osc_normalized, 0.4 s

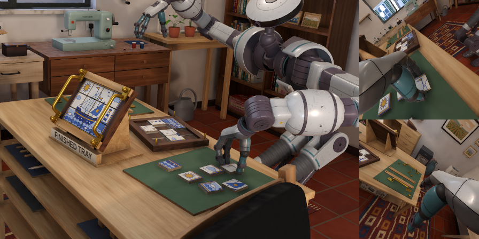R 559 -430 294, 0 0 -100, 98 21 0, 119, tips 21 -14 152, 30 130 154, 6 130 155. L 577 514 29, 1 -2 -100, -20 98 -2, 54, tips 21 -17 153, 30 -91 154, 6 -92 155. Base. Camera 1341 1846 693, -37 -87 -32, -93 36 8

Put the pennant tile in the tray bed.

[0.000, 0.000, 0.000, 0.000, 0.000, 0.000, -1.00, 0.000, 0.000, 0.000, 0.000, 0.000, 0.000, 0.000, 0.000, 0.000, 0.003, 0.000, 0.017, 0.000, 0.000, 0.000, 0.35, 0.006, -0.002, -0.001, 0.000, 0.006, 0.003, 0.000, 0.000, 0.000, 0.000, 0.000, 0.000]
